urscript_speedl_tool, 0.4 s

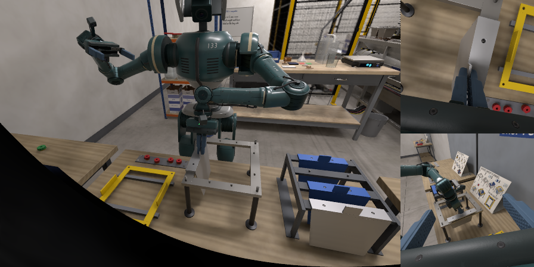R -306 91 717, 77 23 -60, -58 -15 -80, 110. L -11 412 558, -8 95 -30, -97 -1 23, 4. Base. Camera 613, -2 52 86, 100 4 0

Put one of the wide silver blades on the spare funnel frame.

speedl(in_tool([0.000, 0.000, 0.000, 0.00, 0.00, 0.00]), a=5) # right
rq_move(0) # right
speedl(in_tool([-0.005, 0.000, 0.010, 0.00, 0.00, 0.00]), a=5) # left
rq_move(254) # left
set_base([0.000, 0.000, 0.000])
